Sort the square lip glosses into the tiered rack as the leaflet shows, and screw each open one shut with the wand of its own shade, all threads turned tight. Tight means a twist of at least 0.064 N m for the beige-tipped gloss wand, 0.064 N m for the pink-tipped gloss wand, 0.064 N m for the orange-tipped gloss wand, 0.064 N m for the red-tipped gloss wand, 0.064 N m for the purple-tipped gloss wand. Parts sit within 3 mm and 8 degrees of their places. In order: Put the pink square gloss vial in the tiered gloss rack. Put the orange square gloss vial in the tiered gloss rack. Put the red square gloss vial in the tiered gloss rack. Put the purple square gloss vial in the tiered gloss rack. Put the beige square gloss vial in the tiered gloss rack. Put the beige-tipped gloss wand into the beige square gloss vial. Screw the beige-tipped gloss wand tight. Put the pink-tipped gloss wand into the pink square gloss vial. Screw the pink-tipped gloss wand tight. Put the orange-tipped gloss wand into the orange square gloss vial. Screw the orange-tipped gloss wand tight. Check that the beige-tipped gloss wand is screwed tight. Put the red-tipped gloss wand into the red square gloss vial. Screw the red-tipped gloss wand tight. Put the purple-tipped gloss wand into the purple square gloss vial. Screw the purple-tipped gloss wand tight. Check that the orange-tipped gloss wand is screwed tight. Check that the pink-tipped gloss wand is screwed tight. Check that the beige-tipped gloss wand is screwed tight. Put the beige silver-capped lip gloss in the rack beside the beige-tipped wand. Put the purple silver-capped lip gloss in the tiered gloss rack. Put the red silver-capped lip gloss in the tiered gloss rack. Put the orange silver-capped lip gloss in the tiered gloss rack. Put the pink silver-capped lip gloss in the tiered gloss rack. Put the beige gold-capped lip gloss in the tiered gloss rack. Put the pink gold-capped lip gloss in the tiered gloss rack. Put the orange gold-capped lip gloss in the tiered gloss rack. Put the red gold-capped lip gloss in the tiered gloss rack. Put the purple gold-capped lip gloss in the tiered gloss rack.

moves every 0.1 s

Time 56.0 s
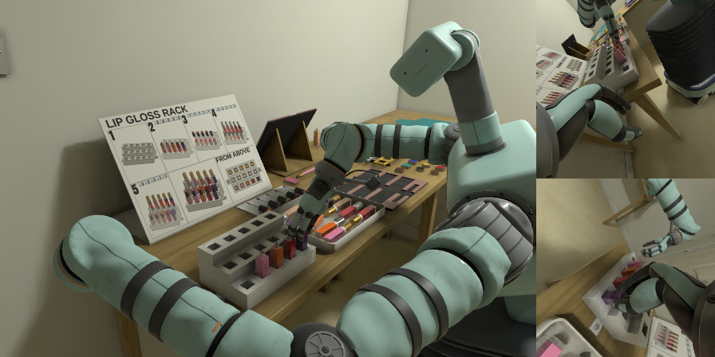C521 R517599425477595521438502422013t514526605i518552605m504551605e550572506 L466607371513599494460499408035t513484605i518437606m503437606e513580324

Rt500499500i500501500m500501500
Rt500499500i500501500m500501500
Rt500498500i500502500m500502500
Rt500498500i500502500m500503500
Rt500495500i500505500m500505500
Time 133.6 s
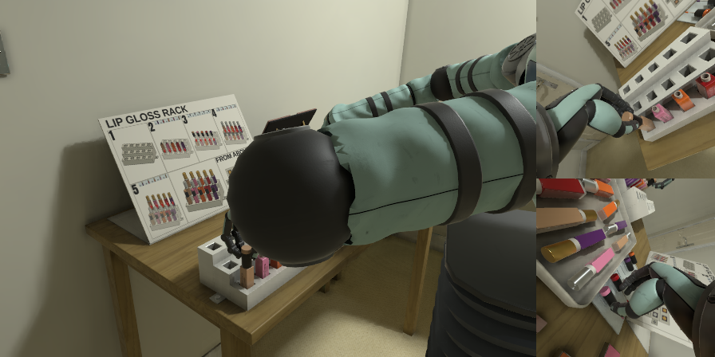C521 R523605507472593525434500425025t513521604i518559605m504558605e617537510 L490591395501600499582499443010t514473604i518449606m503450605e505526310

L501498498501533499500t501479492
L501498499501522500500t499481492i499517493
L501498499501509500500i499518493
Lt495482493m501504498
hold
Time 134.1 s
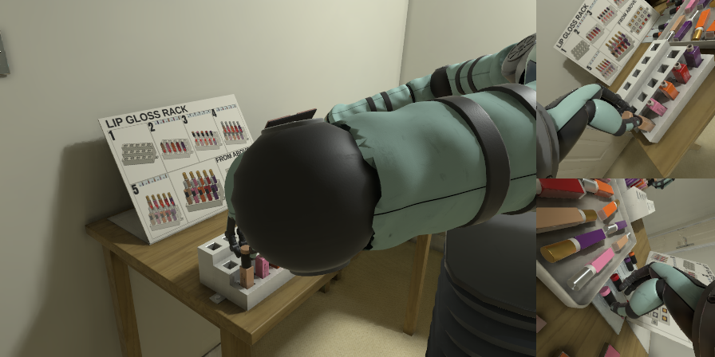C521 R523605507472593525434500425025t513521604i518559605m504558605e617537510 L490591395501600500559499420008t517471604i517448606m502451605e506524305

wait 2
Lt496489496i501512496m501503498
Lt499498500i500502500m500501500
Lt500501500i500499500m500499500
Lt500501500i499499500m500498500
Lt500502500i499498500m500498500
Lt499502500i499498500m500497500
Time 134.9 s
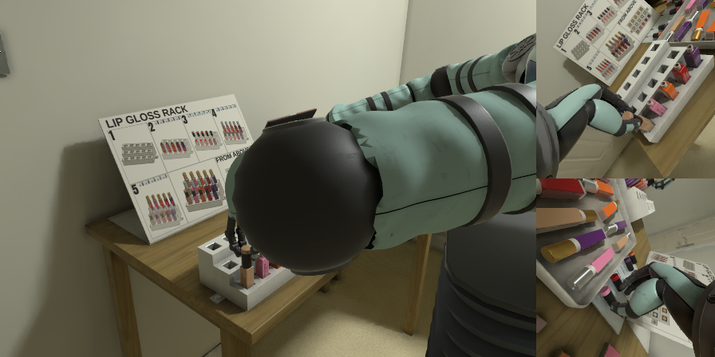C521 R523605507472593525434500425025t513521604i518559605m504558605e617537510 L491590395501600500560499420013t518473605i516446606m502449605e506524305

Lt498507500i500494499m500492500
Lt497506500i502496499
Lt497504500m501495500
Lt497502500
Li501500500
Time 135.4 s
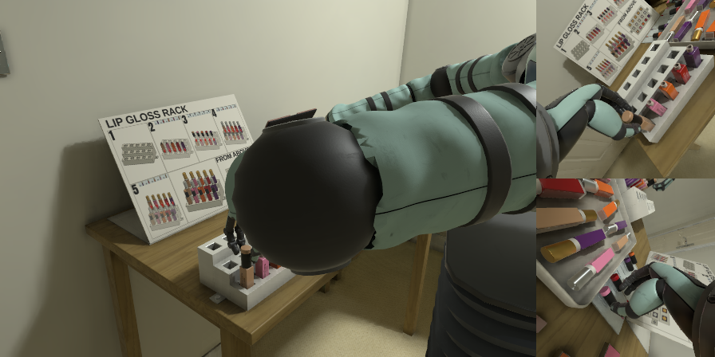C521 R523605507472593525434500425025t513521604i518559605m504558605e617537510 L491590395501600500559499420026t513480605i517441605m503441605e506524305

hold
hold
R501500499 L501497499
R501502499 L501493499
R500504499 L501488500
R500507499 L501484499
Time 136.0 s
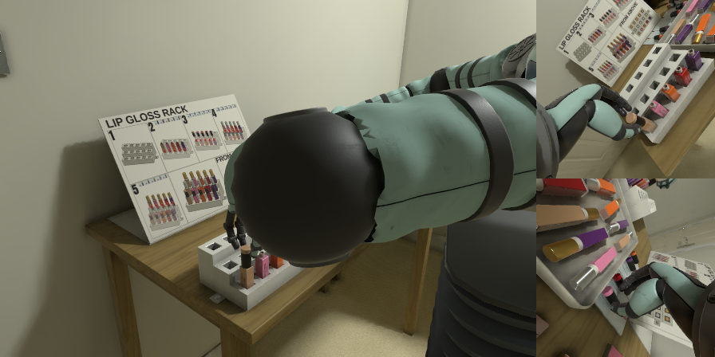C521 R523607507472593525434500425025t513521604i518559605m504558605e617538510 L491587395501600500560499420026t513480605i518441605m503441605e506522304

R501508499 L498484496499499500500
R501508498 L493486492
R500505499 L488489486500497500500
R500502499501499500500 L484492481500496500500
R501500498 L483494479500496500500e505491488
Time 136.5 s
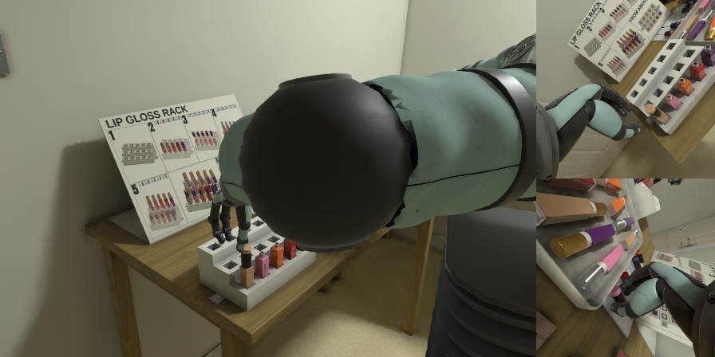C521 R523611507472593525434501425024t513521604i518559605m504557605e616541509 L484581388501600499563499423026t513480605i518441605m503441605e508517300

R501500498500500500500 L485494481500497501500
R501500499 L489496486500497501500
Rm500502501 L493497491
hold
hold
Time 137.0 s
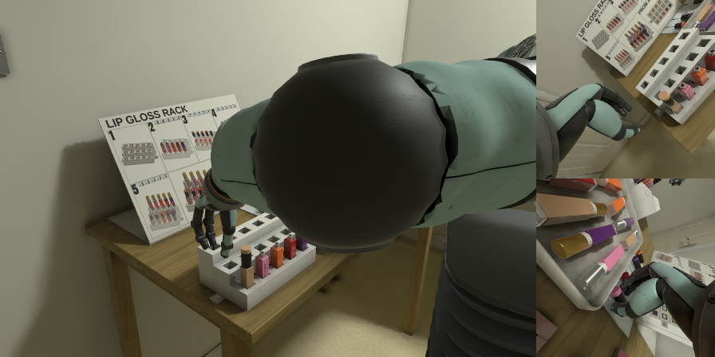C521 R523611507472593525434500425024t513521604i518559605m503557605e616541509 L480580383500600499566499425026t513480605i518441605m503441605e510514296

Rm500502501
Rt500505500i500495500m500496500 L500499499
Rm500495500
Rt500505500i500495500m500495500
Rt500504500i500495500m500495500
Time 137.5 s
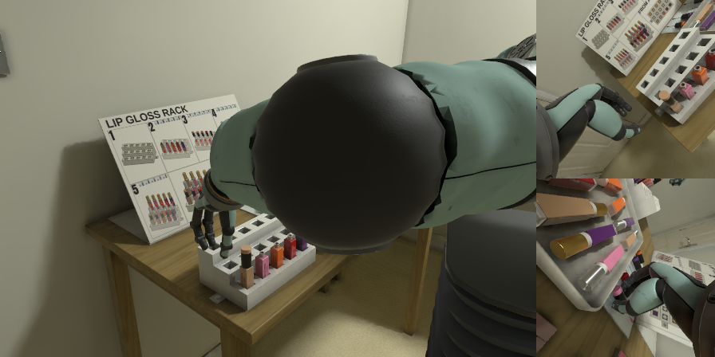C521 R523611507472593525434500425016t513525605i518554605m503553606e616541509 L479580383500600499566499425026t513480605i518441605m503441605e510514296

Rt499499500i500495500m500499500
hold
Rt500505499i500498499m500498499
Rt501511497i500496498m500496498
Rt502514496i500495498
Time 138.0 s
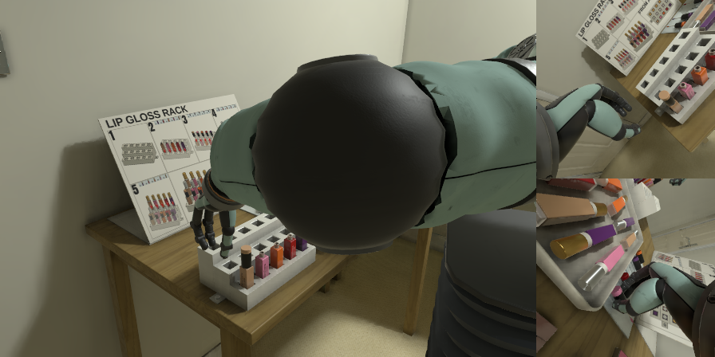C521 R523611507472593525434500425013t513526604i518552605m503552605e616541509 L480580383500600499566499425026t513480605i518441605m503441605e510514296

Ri500494498 L501498500
Rt501511497m500496499
Ri500493498
hold
L501499500
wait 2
R501496499
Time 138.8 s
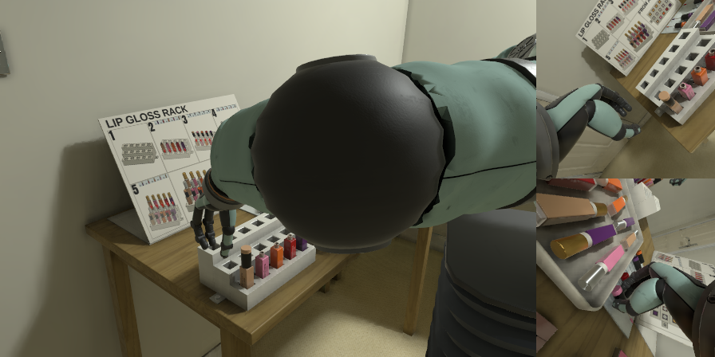C521 R523611507472593525434500425013t513527604i518552605m503552605e616541509 L480580383500600499566499425026t513480605i518441605m503441605e510514296

R501493499
R500486499t500507498i499495499m501497499
R500481499
R501477496497501499500
R501474494494503498500
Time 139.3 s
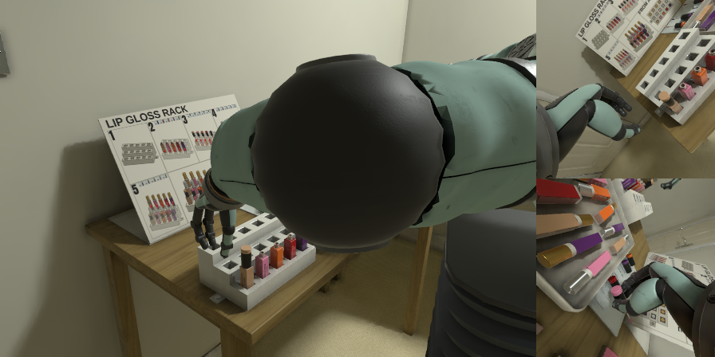C521 R523602506474594523433499426013t513526604i517552606m504552606e617536510 L480580383500600499566499425026t513480605i518441605m503441605e510514296

R501471491490505496500
R501469489487507494500
R501469488486507494500t501509498i500495498m500496498
R501470486485507494500t501510497i500494498e496485502
R498476478485507494500t501511497i500493498
